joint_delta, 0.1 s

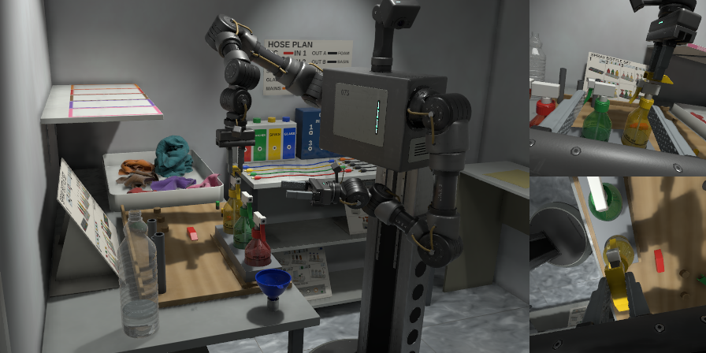R joints 124 23 -124 119 -58 17 -71, 461 -183 263, 0 0 -100, 96 -29 0, 21. L joints 1 11 -78 130 53 -16 -21, 371 -37 222, 88 -47 9, -47 -88 0, 86. Torso joints 804. Base. Camera 1287 1106 695, -56 -77 -29, -81 58 2

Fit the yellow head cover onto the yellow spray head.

R497500499500501497500479 B500500500
